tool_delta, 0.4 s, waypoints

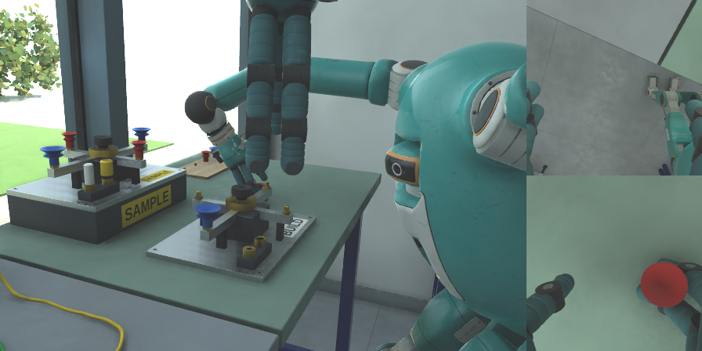R 5 303 1020, 57 79 20, -8 30 -95, 65, tips 0 -46 146, 12 45 146, -12 27 143. L 13 61 361, 0 100 0, 4 0 100, 126, tips 0 75 145, 12 -74 147, -12 -74 147. Base. Camera 1150, 1 26 96, 100 -3 0

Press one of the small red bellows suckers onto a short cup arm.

R496498507501501500530t500490500i500490501m500566488 L501500501500500500500 B500500500
